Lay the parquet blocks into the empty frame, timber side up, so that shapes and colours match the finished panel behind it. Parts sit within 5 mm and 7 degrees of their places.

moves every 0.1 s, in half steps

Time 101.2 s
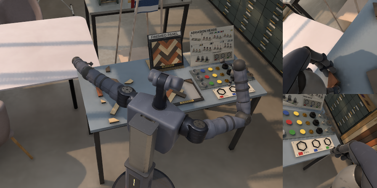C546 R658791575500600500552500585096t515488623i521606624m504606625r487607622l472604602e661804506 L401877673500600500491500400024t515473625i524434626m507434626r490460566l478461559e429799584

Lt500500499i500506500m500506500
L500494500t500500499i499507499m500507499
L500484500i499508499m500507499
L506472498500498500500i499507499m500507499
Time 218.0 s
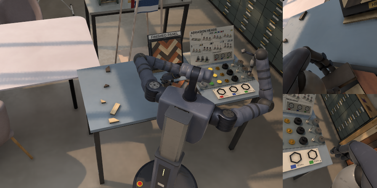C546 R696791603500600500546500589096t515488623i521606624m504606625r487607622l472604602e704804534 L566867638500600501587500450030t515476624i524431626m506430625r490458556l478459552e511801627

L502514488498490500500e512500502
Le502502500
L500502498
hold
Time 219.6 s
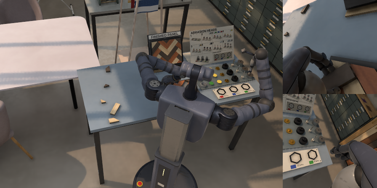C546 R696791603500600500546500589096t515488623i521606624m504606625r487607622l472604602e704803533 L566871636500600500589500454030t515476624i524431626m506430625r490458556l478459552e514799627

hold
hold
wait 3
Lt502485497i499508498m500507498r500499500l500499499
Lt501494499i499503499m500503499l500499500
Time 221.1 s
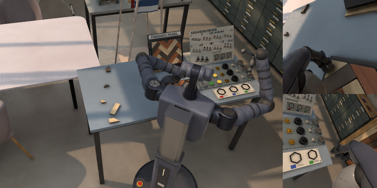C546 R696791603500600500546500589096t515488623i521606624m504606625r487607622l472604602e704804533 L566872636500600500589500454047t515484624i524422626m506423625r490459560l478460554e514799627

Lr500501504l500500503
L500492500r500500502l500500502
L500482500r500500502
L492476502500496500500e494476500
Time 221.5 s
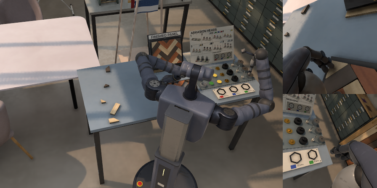C546 R696791603500600500546500589096t515488623i521606624m504606625r487607622l472604602e704804533 L566870636500600500589500454048t515485624i524422626m506422625r490460565l478461558e514799627

L482474506500494500500l500500501e486468498
L462480515500490500500r500500501e468472494
L440492523500486500500e448486487
L414500535500482500500e426496477
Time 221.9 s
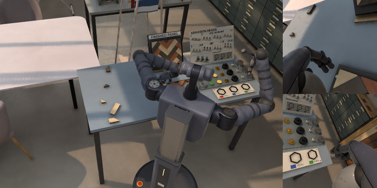C546 R696791603500600500546500589096t515488623i521606624m504606625r487607622l472604602e704804533 L559866639500600500592500461048t515485624i524422626m506422625r490460566l478461559e507794626

L393502546500482500500e411494465
L381500550500482500500e407494457
L379498550500482500500e413496453
L379498550500482500500e421500451
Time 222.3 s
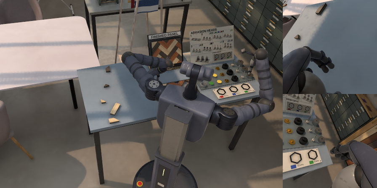C546 R696791603500600500546500589096t515488623i521606624m504606625r487607622l472604602e704804533 L534866649500600499596500473048t515485624i524422626m506422625r490460566l478461559e488793617

L381500550502484500500e433502453
L381500550502484502500e441502455
L379500550502482502500e453502461
L379500550500482500500e459504465
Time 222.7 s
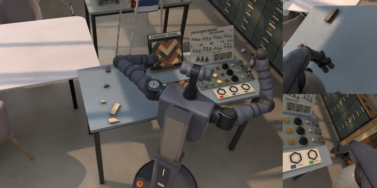C546 R696791603500600500546500589096t515488623i521606624m504606625r487607622l472604602e704803533 L509866660500600500599500486048t515485624i524422626m506422625r490460566l478461559e475793607

L379500550500482500500
L381498550502482502500
L381498550502482502500
L381500550500482500500
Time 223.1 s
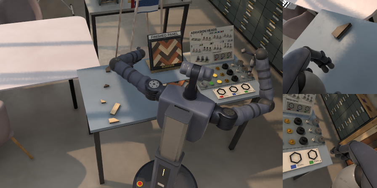C546 R696791603500600500546500589096t515488623i521606624m504606625r487607622l472604602e704804533 L483866670500600500600500499048t515485624i524422626m506422625r490460566l478461559e471794603

L381500552500482500500
L385502550502484502500
L393506546502484502500e528506530
L409512539502484502500e541506539
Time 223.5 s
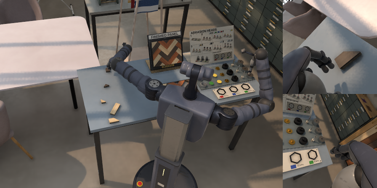C546 R696791603500600500546500589096t515488623i521606624m504606625r487607622l472604602e704804533 L457867680501600499599499512048t515485624i524422626m506422625r490460566l478461559e474795606

L430518533502486502500e547516539
L454520523502490502500
L474520514502492502500
L490512508
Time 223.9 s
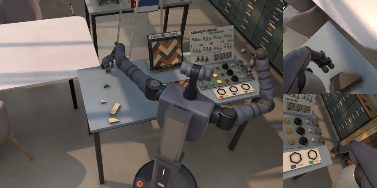C546 R696791603500600500546500589096t515488623i521606624m504606625r487607622l472604602e704804533 L446871685500600500598500520048t515485624i524422626m506422625r490460566l478461559e483799613

hold
L502500500500500500500
hold
hold
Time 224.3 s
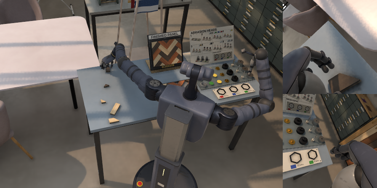C546 R696791603500600500546500589096t515488623i521606624m504606625r487607622l472604602e704804533 L446871685500600500598500521048t515485624i524422626m506422625r490460566l478461559e484800614

L502516500
L500526500
L500526500
L500516500
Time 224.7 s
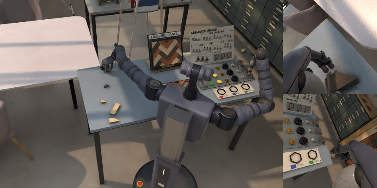C546 R696791603500600500546500589096t515488623i521606624m504606625r487607622l472604602e704804533 L446875685500600500598500521048t515485624i524422626m506422625r490460566l478461559e485802615

L502508500
L500502500
hold
hold
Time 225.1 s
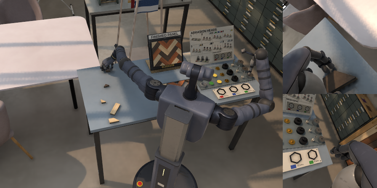C546 R696791603500600500546500589096t515488623i521606624m504606625r487607622l472604602e704804533 L446876686500600500598500521048t515485624i524422626m506422625r490460566l478461559e486803615

Lt500496500i500505500m500504500
Lt500495500m500505500
Lt500495500i500505500
Lt500495500i500506500m500505500
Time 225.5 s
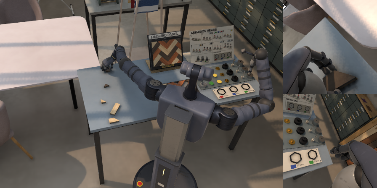C546 R696791603500600500546500589096t515488623i521606624m504606625r487607622l472604602e704804533 L446876686500600500598500521038t515480624i524427626m506427625r490460566l478461559e486803615

Lt500496500i500506500m500505500
Lt500496500i500506500m500505500
Lt500501500i500501500m500505500
Lt501494499i500503499m500502499
Lt501486497i499506498m500504498r500500497l501500498
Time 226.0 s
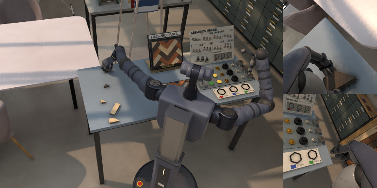C546 R696791603500600500546500589096t515488623i521606624m504606625r487607622l472604602e704804533 L446876686500600500598500521033t515479625i524431626m506432626r490460566l478461559e486803615

Lt502480495i499508498m500506497
L500498500i499508498l501499497
L500490500t501482496i499509498m499508498r500500497
L502480498t501483496i499510498l500500498
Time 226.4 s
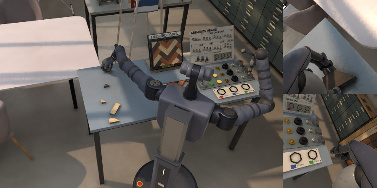C546 R696791603500600500546500589096t515488623i521606624m504606625r487607622l472604602e704804533 L446876686500600500598500521031t515477624i524431625m507431625r491460563l479460556e486803615

L510468496500506500500r500500497l500500498
L520460492500514500500
L542460483500526500500m500508497r499500497l500499498
L566466477500538500500
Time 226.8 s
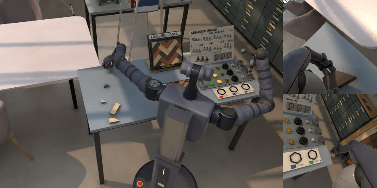C546 R696791603500600500546500589096t515488623i521606624m504606625r487607622l472604602e704804533 L450868684500600500599500511030t515477624i524432626m506431625r490460560l479460554e477797609

L592478469500542500500
L611488460500542498500r500499498l500499498
L625496458500542498500
L627500456498542500500
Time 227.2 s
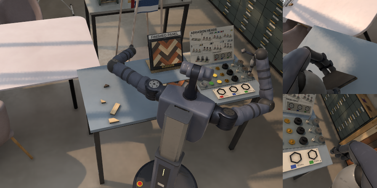C546 R696791603500600500546500589096t515488623i521606624m504606625r487607622l472604602e704804533 L472865676500600501598501480030t515477624i524432626m506431625r490459557l478458552e467795599

L627502456498544500500r500499499e492496494
L625502456498544498500e498494502
L625502456498542498500e506496510
L625502456498542498500r500498499e514498520
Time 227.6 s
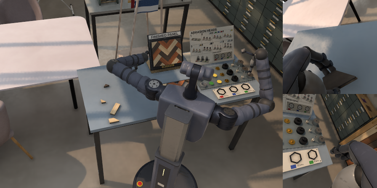C546 R696791603500600500546500589096t515488623i521606624m504606625r487607622l472604602e704803533 L499865667500600501587501450030t515477624i524432626m506431625r490458556l478458551e467794599

L625500456498542500500e520498526
L627500456498542500500e528498534
L625502458500542498500e537496539
L623502458500542498500e545496541
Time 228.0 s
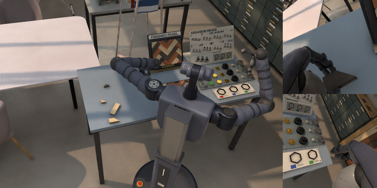C546 R696791603500600500546500589096t515488623i521606624m504606625r487607622l472604602e704803533 L526865658500600501567501426030t515477624i524432626m506431625r490457556l478458551e474793606

L623500456498542500500e555494547
L625500456498542500500e565496551
L625498456500542498500e571496549
L623500456500542498500e577496547
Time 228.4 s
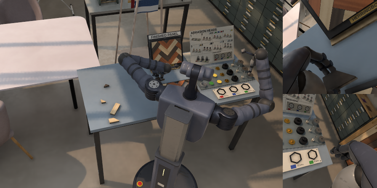C546 R696791603500600500546500589096t515488623i521606624m504606625r487607622l472604602e704804533 L553865649500600500541500409030t515477624i524432626m506431625r490457556l478458551e487792616

L623500456500542500500
L623500456500542500500
L625500456498542498500e591502537
L625500458498542498500e594500529
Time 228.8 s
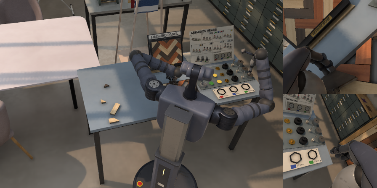C546 R696791603500600500546500589096t515488623i521606624m504606625r487607622l472604602e704803533 L579865640500600500512500401030t515477624i524432626m506431625r490457556l478458551e506793625

L623500458500544500500e594498525
L621500456500544500500e594500517
L617498458500542498500e588496511
L609502460500540498500e582502505
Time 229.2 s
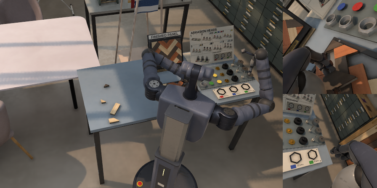C546 R696791603500600500546500589096t515488623i521606624m504606625r487607622l472604602e704804533 L605866631499600500480500402030t515477624i524432626m506431625r490457556l478458551e527792629

L592506469500538498500e564508501
L570514475500534498500e546510499
L544518485500524498500
L524516492500514498500
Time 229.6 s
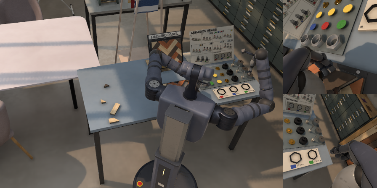C546 R696791603500600500546500589096t515488623i521606624m504606625r487607622l472604602e704804533 L621868626500600500457500410030t515477624i524432626m506431625r490457556l478458551e538794629

L510510498500506498500
hold
hold
L498500500500500500500
hold
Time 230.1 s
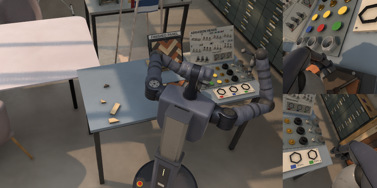C546 R696791603500600500546500589096t515488623i521606624m504606625r487607622l472604602e704803533 L623869625500600500454500411030t515477624i524432626m506431625r490457556l478458551e538795629

L500504502500498500500
L502506502500496500500
L502508502
L502508500
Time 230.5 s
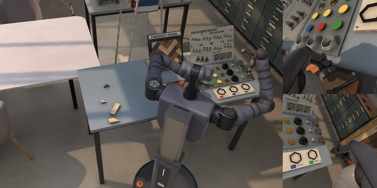C546 R696791603500600500546500589096t515488623i521606624m504606625r487607622l472604602e704804533 L623871626500600500456500410030t515477624i524432626m506431625r490457556l478458551e539796629

L500510500494500504500
L498510500488502506500
L500506502482502508500
L500506502482500508500
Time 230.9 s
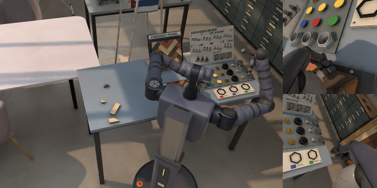C546 R696791603500600500546500589096t515488623i521606624m504606625r487607622l472604602e704803533 L623872626495599490456489411030t515477624i524432626m506431625r490457556l478458551e539796629

L500504502488500506500
hold
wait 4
L498502500
hold
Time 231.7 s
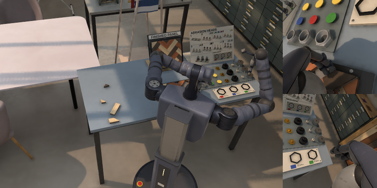C546 R696791603500600500546500589096t515488623i521606624m504606625r487607622l472604602e704804533 L623873626494599487456485412030t515477624i524432626m506431625r490457556l478458551e539796629

hold
Lt500491499i499505499m500504499
Lt499500500i500501500m500501500
Lt500502500i500498500m500499500
Lt500503500i500497500m500497500
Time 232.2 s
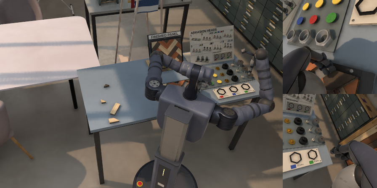C546 R696791603500600500546500589096t515488623i521606624m504606625r487607622l472604602e704804533 L622873626493599487456485412034t515479624i524430626m506430625r490457556l478458551e539796629

Lt500503500i500496500m500496500
Lt500507500i500492500m500492500r500501502l500501501
Lt500508500m500494500r500504504l500500503
Lt500507500r500501505l500501504
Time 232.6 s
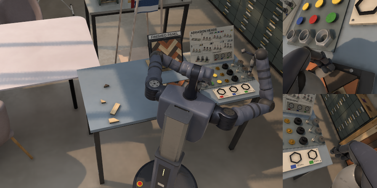C546 R696791603500600500546500589096t515488623i521606624m504606625r487607622l472604602e704804533 L622873626494599487456485412047t515485624i524425626m506423625r490459558l478459553e539796629

Lt500501500i500495500r500501503
Lt500498500r500499505l501502504
L500496500504500498500
L500486498512500494500i500496500l501501503e500490500
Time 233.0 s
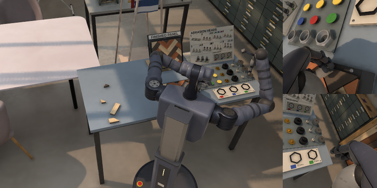C546 R696791603500600500546500589096t515488623i521606624m504606625r487607622l472604602e704804533 L622872626495599489456488411048t515485624i524421626m506422625r490459564l479461558e539796629

L498474498518498492500i500499500r500500502e500482500
L492466496518492492500i500501500l500500502
L480472494512484494500i500502500r500501501
L468484494506474498500r500501501
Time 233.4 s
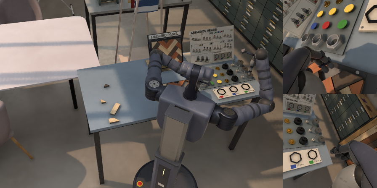C546 R696791603500600500546500589096t515488623i521606624m504606625r487607622l472604602e704803533 L620866625500600500463500407048t515484624i524421626m506422625r490459565l479461560e538793629

L446496493502460500500
L420500487500446500500
L398500485500440500500e466508500
L384500486500438502500e452508501
